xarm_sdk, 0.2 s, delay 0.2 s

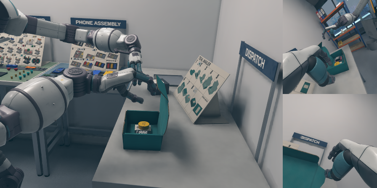R 765 -139 1110, 75 20 -63, 66 -16 73, 42, tips 22 27 153, 30 89 155, 5 89 154. L 712 251 1028, 11 -36 -93, -22 90 -37, 40, tips 21 -28 153, 30 -88 154, 6 -89 154. Base. Camera 761 -1023 1447, -1 93 -36, 100 3 4
right.set_servo_cartesian([765.4, -139.5, 1110.3, 130.9, -14.6, 92.8])
right.set_gripper_position(298)
right.move_thumb(21.6, 27.0, 153.0)
right.move_index(29.7, 89.2, 154.6)
right.move_middle(5.2, 88.9, 154.5)
left.set_servo_cartesian([712.1, 251.0, 1027.9, -158.1, 1.1, -165.9])
left.set_gripper_position(287)
left.move_thumb(21.1, -27.7, 153.2)
left.move_index(29.8, -87.9, 154.3)
left.move_middle(6.1, -88.7, 154.4)
base.move(0.0, 0.0, 0.0)

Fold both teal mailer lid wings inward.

right.set_servo_cartesian([784.0, -159.8, 1098.4, 140.1, -29.1, 93.0])
right.set_gripper_position(299)
right.move_thumb(21.7, 27.4, 153.7)
right.move_index(30.0, 89.9, 154.9)
right.move_middle(5.3, 88.2, 154.2)
left.set_servo_cartesian([731.1, 247.3, 1035.4, -152.6, -10.0, -153.4])
left.set_gripper_position(284)
left.move_thumb(21.2, -27.7, 153.2)
left.move_index(29.6, -87.3, 154.3)
left.move_middle(6.1, -88.7, 154.3)
base.move(0.1, -0.1, 0.0)
